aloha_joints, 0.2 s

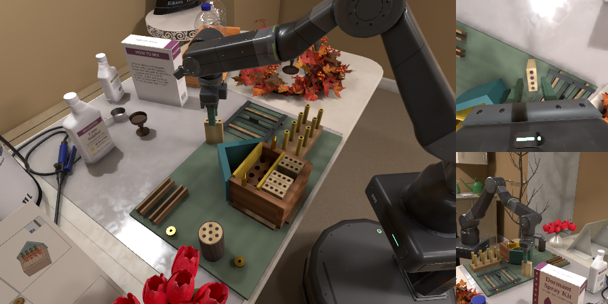R joints 23 53 56 0 71 -15, 622 -315 122, 0 0 -100, -15 -99 0, 36. Torso joints 380. Camera 610 354 671, -3 -69 -73, -100 7 -2
[0.410, 0.925, 0.970, 0.000, 1.243, -0.256, 0.33, 0.380]

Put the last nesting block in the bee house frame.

[0.409, 0.935, 0.979, 0.001, 1.225, -0.255, 0.33, 0.380]
